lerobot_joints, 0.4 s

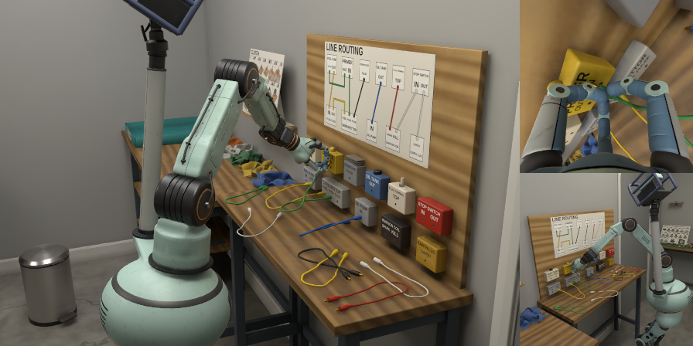R joints -45 32 94 97 -40 111, 558 372 158, 78 -3 -63, -63 3 -78, 5, tips 0 -6 127, 13 2 132, -12 2 132. Torso joints 280. Base. Camera -287 -1295 714, 32 90 -29, 94 -35 -2
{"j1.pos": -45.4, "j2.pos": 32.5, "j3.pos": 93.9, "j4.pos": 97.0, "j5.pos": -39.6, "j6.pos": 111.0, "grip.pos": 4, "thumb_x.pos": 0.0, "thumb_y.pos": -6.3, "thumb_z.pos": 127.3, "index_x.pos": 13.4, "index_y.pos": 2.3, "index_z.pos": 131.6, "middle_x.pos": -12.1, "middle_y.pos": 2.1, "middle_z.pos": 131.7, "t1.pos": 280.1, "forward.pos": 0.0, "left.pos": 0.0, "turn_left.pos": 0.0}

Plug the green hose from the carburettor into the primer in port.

{"j1.pos": -46.9, "j2.pos": 30.7, "j3.pos": 97.6, "j4.pos": 95.6, "j5.pos": -40.5, "j6.pos": 114.1, "grip.pos": 0, "thumb_x.pos": 0.0, "thumb_y.pos": -6.4, "thumb_z.pos": 127.6, "index_x.pos": 1.2, "index_y.pos": 0.7, "index_z.pos": 123.8, "middle_x.pos": -0.2, "middle_y.pos": 0.1, "middle_z.pos": 123.9, "t1.pos": 280.1, "forward.pos": 0.0, "left.pos": 0.0, "turn_left.pos": 0.0}
